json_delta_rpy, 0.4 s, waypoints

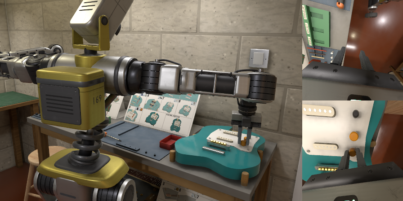R 365 -497 74, 0 0 -100, 5 -100 0, 21. L 306 373 202, 0 0 -100, -97 26 0, 44. Base. Camera -688 -487 503, 90 34 -26, 36 -93 1

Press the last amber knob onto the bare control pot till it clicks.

{"right": {"position": {"x": 0.0, "y": -0.1, "z": -0.6}, "rotation": {"roll": -0.1, "pitch": -0.2, "yaw": -0.1}, "grip": 0.32}, "left": {"position": {"x": -0.3, "y": 0.2, "z": 0.2}, "rotation": {"roll": -0.1, "pitch": 0.0, "yaw": -0.1}}}
